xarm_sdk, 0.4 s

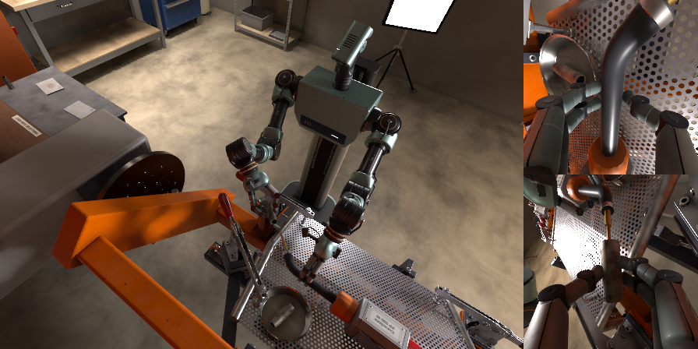R 642 60 1115, 26 78 -56, 65 -57 -50, 14, tips 0 -16 144, 12 15 146, -12 17 146. L 759 268 1102, 64 -4 -76, -77 -1 -64, 24, tips 0 22 146, 12 -19 147, -12 -19 147. Camera 1108 279 1938, -55 -32 -78, -57 82 7
right.set_servo_cartesian([642.4, 59.8, 1114.5, -138.7, -41.3, 18.8])
right.set_gripper_position(96)
right.move_thumb(0.0, -15.5, 144.5)
right.move_index(11.5, 15.1, 145.6)
right.move_middle(-11.5, 16.7, 146.0)
left.set_servo_cartesian([759.4, 268.0, 1102.2, -139.9, -2.1, -91.3])
left.set_gripper_position(164)
left.move_thumb(0.0, 22.3, 145.8)
left.move_index(11.5, -19.3, 146.8)
left.move_middle(-11.5, -18.9, 147.1)

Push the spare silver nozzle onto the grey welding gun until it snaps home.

right.set_servo_cartesian([638.6, 65.3, 1107.2, -134.1, -40.0, 13.9])
right.set_gripper_position(3)
right.move_thumb(0.0, 7.6, 133.4)
right.move_index(11.5, -2.7, 138.0)
right.move_middle(-11.5, -5.2, 136.1)
left.set_servo_cartesian([759.5, 267.9, 1102.3, -139.9, -2.1, -91.3])
left.set_gripper_position(42)
left.move_thumb(0.0, -4.3, 133.4)
left.move_index(11.5, 0.1, 138.5)
left.move_middle(-11.5, 1.3, 138.8)
